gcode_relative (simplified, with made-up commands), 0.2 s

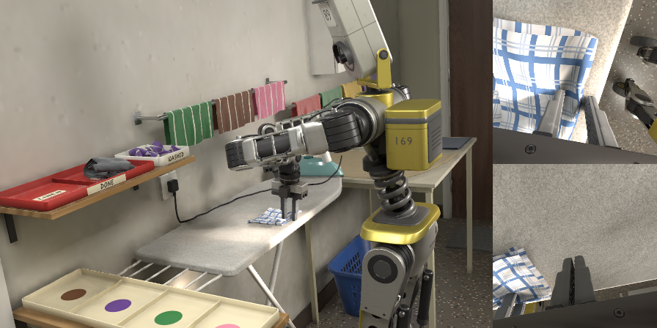R 473 -191 940, -20 0 -98, 0 -100 0, 2. L 367 -43 894, 10 0 -100, -100 0 -10, 27. Base. Camera -519 1483 1513, 55 -80 -24, -84 -54 -10

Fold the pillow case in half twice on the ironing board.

T1 G91 G1 X0.0 Y0.0 Z0.0 A0.0 B0.0 C0.0 S6.2
T2 G91 G1 X1.8 Y0.5 Z0.7 A0.0 B0.0 C0.0 S21.0
